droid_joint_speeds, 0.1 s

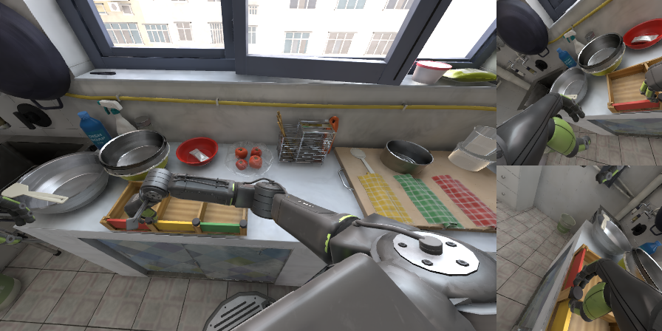R joints 55 -1 -64 77 43 -66 9, 484 164 82, 1 1 -100, 54 84 1, 26, tips 15 26 124, 24 66 125, 7 67 125, -10 43 57, -22 41 52. L joints 104 82 -98 116 71 -65 40, 464 373 242, 0 0 -100, -100 -3 0, 34, tips 15 -22 125, 24 -71 126, 6 -71 126, -10 -40 66, -21 -39 60. Torso joints 421. Base. Head -25 45. Camera 96 -31 613, 64 -30 -71, -42 -91 0

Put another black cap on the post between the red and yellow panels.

[0.00, 0.00, 0.00, 0.00, 0.00, 0.00, 0.00, 0.70, 0.000, 0.000, 0.000, 0.000, 0.000, 0.000, 0.000, 0.000, 0.000, 0.000, 0.000, 0.000, 0.000, 0.000, 0.000, 0.00, 0.00, 0.00, 0.00, 0.00, 0.00, 0.00, 0.65, 0.000, 0.000, 0.000, 0.000, 0.000, 0.000, 0.000, 0.000, 0.000, 0.000, 0.000, 0.000, 0.000, 0.000, 0.000, 0.000, 0.000, 0.000, 0.00, 0.00, 0.00]
